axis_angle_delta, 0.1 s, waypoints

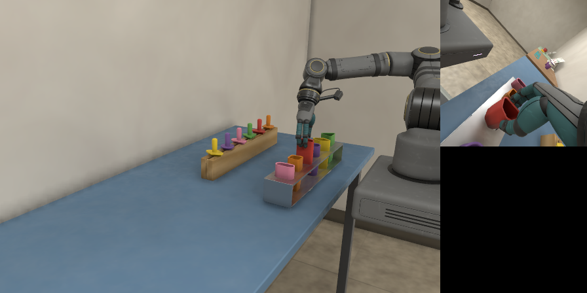R 362 -3 128, -2 -1 -100, -4 100 -1, 27, tips 13 18 105, 21 58 106, 6 57 105. Base. Camera 6 1024 452, 50 -81 -30, -85 -53 1

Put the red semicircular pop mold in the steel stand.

position: 0.0 0.0 -3.2; rotation: -0.54 -0.83 -0.11 0.1; gripper: 1.1; thumb: 0.1 0.6 -0.1; index: 0.0 -0.5 -0.1; middle: 0.0 -0.1 0.0
base: 0.0 0.0 0.0
